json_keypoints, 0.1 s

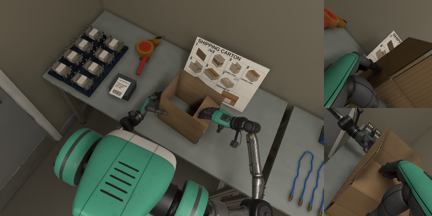R 456 -177 1031, 4 26 -97, 13 96 26, 96, tips 15 -12 123, 21 106 124, 4 106 126, -12 107 121, -27 102 103. L 477 70 975, 51 -86 -1, -86 -51 -1, 94, tips 16 9 124, 20 -92 128, 4 -106 125, -12 -107 122, -28 -104 102. Base. Camera -67 -82 2122, 41 12 -91, 44 -90 8
{"right": {"points": [451.0, -208.2, 1146.6, 448.1, -232.5, 1015.6, 463.7, -121.7, 1046.0], "thumb": [15.3, -12.2, 123.0], "index": [20.8, 106.1, 123.7], "middle": [3.9, 105.6, 125.9], "ring": [-12.5, 107.0, 121.2], "little": [-27.3, 102.2, 103.0]}, "left": {"points": [415.6, 173.8, 976.1, 427.7, 41.6, 974.1, 525.5, 99.2, 975.0], "thumb": [16.0, 9.4, 123.9], "index": [20.2, -92.2, 127.8], "middle": [3.7, -106.0, 125.3], "ring": [-12.5, -107.3, 121.7], "little": [-28.0, -104.4, 102.1]}, "base": [0.0, 0.0, 0.000]}

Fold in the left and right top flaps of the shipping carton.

{"right": {"points": [452.1, -212.7, 1150.6, 448.7, -235.5, 1019.3, 464.4, -125.0, 1050.9], "thumb": [14.9, -11.7, 123.2], "index": [20.8, 106.0, 123.7], "middle": [3.9, 106.6, 125.9]}, "left": {"points": [415.9, 173.9, 976.3, 426.8, 41.1, 974.1, 526.7, 100.0, 974.9], "thumb": [14.9, 9.1, 123.9], "index": [21.3, -101.9, 125.3], "middle": [3.6, -106.2, 125.3], "ring": [-12.7, -106.8, 121.8], "little": [-27.9, -104.6, 102.5]}}
